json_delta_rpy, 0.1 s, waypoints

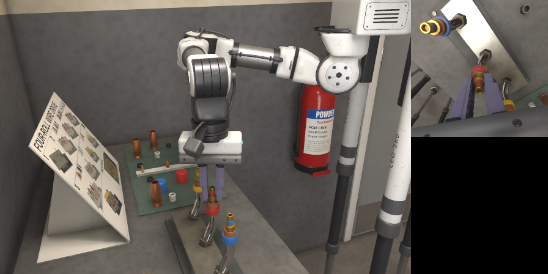R 557 321 151, 0 0 -100, 100 -5 0, 16. Base. Camera 534 868 494, 5 -92 -38, -100 -5 -3

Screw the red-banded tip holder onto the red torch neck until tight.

{"arm": {"position": {"x": 0.1, "y": 0.1, "z": -0.7}, "rotation": {"roll": 0.0, "pitch": -0.3, "yaw": -51.1}, "grip": 0.09}, "base": {"forward": -0.2, "left": 0.5, "turn_left": 0.0}}
